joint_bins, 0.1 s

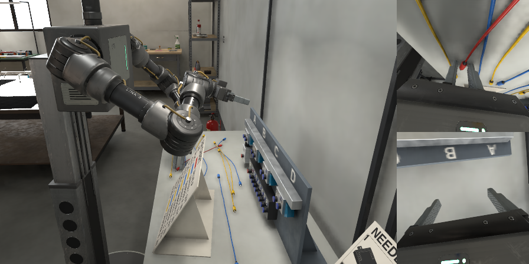R joints 58 17 -70 119 -22 -76 83, 577 35 432, 85 40 -36, -42 91 0, 110. L joints 33 49 -83 96 -42 -7 14, 307 231 16, -12 -50 -86, 97 -23 0, 24. Torso joints 931. Base. Camera 471 -1100 731, -4 93 -37, 100 4 0

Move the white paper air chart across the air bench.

128 128 128 128 128 128 128 255 130 132 129 135 125 127 132 55 128 128 128 128
